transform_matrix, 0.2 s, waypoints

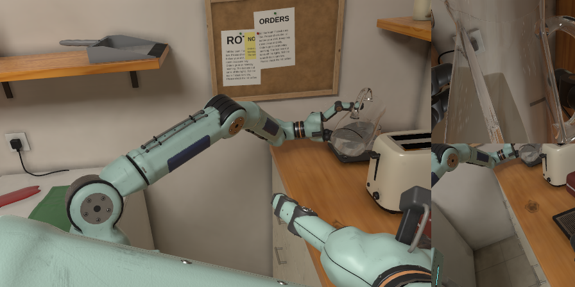R 516 -90 339, 13 92 -37, 91 -26 -33, 152, tips 0 -92 177, 15 90 178, -15 90 178. L 832 626 171, 95 -27 17, -21 -16 96, 99, tips 0 62 176, 15 -59 178, -15 -61 178. Camera 356 -439 642, -1 90 -43, 100 -3 -8
right matrix: 0.402 0.906 0.129 0.516 0.294 -0.262 0.919 -0.090 0.867 -0.332 -0.372 0.339; gripper: 0.152; thumb: 0.000 -0.092 0.177; index: 0.015 0.090 0.178; middle: -0.015 0.090 0.178
left matrix: 0.230 -0.212 0.950 0.832 0.951 -0.157 -0.265 0.626 0.205 0.965 0.165 0.171; gripper: 0.099; thumb: 0.000 0.062 0.176; index: 0.015 -0.059 0.178; middle: -0.015 -0.061 0.178

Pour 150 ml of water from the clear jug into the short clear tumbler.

right matrix: 0.401 0.907 0.129 0.515 0.294 -0.261 0.919 -0.091 0.868 -0.331 -0.371 0.340
left matrix: 0.232 -0.203 0.951 0.832 0.955 -0.141 -0.263 0.626 0.188 0.969 0.161 0.175; gripper: 0.085; thumb: 0.000 0.028 0.172; index: 0.015 -0.027 0.175; middle: -0.015 -0.029 0.175
